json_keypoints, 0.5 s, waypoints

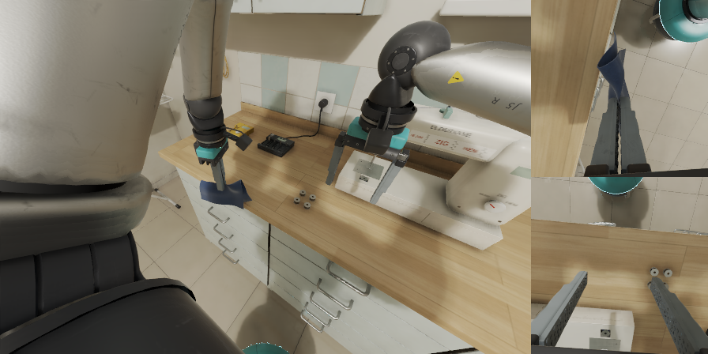R 397 57 1037, 0 0 -100, 0 100 0, 80. L 299 354 954, -1 0 -100, -93 -37 0, 2. Camera 78 48 1308, 60 43 -67, 58 -81 0
{"right": {"points": [396.7, 56.6, 1157.4, 396.7, 6.6, 1037.4, 396.7, 106.6, 1037.5]}, "left": {"points": [299.3, 353.7, 1073.9, 288.1, 350.1, 954.0, 308.9, 358.4, 953.9]}}

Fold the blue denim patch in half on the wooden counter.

{"right": {"points": [396.8, 56.6, 1157.4, 396.8, 6.7, 1037.4, 396.8, 106.7, 1037.4]}, "left": {"points": [280.6, 353.1, 1021.2, 270.0, 353.6, 901.3, 289.9, 355.4, 901.2]}}
